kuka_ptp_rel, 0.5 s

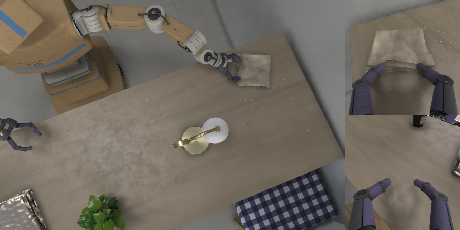R joints 130 44 -78 122 -72 1 -132, 486 -141 837, 56 44 -70, 62 -79 0, 50, tips 0 -33 146, 0 33 146. L joints 130 65 -114 43 -56 -25 -148, 500 827 767, 35 71 -62, 89 -45 -1, 71, tips 0 40 146, 0 -47 147. Torso joints 169. Camera 772 382 1937, -16 6 -99, 36 93 0

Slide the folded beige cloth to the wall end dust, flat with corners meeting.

R: GRIP(50.1)
L: PTP_REL {A1 -0.73, A2 -0.83, A3 -0.16, A4 -3.07, A5 1.12, A6 1.77, A7 -1.56}
L: GRIP(70.8)
